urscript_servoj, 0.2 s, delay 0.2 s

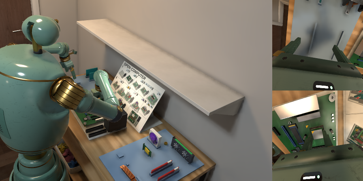R joints 56 10 -62 94 98 -135 44, 444 -19 51, 0 0 -100, 96 -28 0, 33. L joints 50 64 -45 118 96 -104 67, 468 320 123, 25 -4 -97, -17 -98 0, 110. Torso joints 299. Base. Camera -404 -942 964, 68 51 -53, 66 -75 11
servoj([0.9787, 0.1735, -1.0836, 1.6373, 1.7132, -2.3624, 0.7618]) # right
rq_move(178) # right
servoj([0.8672, 1.1098, -0.7886, 2.0623, 1.6800, -1.8152, 1.1759]) # left
rq_move(1) # left
set_torso([0.299])
set_base([0.000, 0.000, 0.0000])

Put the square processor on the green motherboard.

servoj([0.9682, 0.1740, -1.0820, 1.6348, 1.6950, -2.3522, 0.7483]) # right
rq_move(191) # right
set_base([0.000, 0.000, 0.0001])
